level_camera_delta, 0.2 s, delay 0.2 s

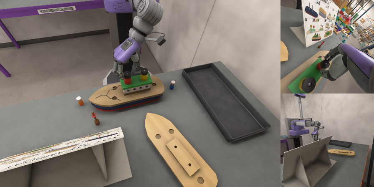R -47 406 422, 2 100 0, -84 1 -55, 37, tips 15 22 122, 23 74 123, 6 74 123, -8 32 78, -18 32 70. Base. Camera 574, 1 79 62, 100 -1 0

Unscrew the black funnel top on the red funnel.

R500500499501609501490t500505500i500496500m500495500r500500499l501500500 B500500500
